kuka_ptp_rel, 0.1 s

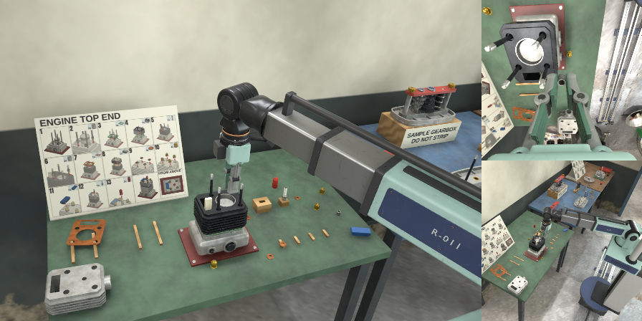R joints -25 94 102 106 0 -94 115, 655 280 247, 0 0 -100, -100 0 0, 11. Torso joints 698. Base. Camera -109 606 850, 77 -35 -54, -36 -93 8

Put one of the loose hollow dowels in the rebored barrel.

PTP_REL {A1 1.42, A2 -0.03, A3 9.4, A4 9.3, A5 0.00, A6 0.03, A7 -1.42}
GRIP(0.2)
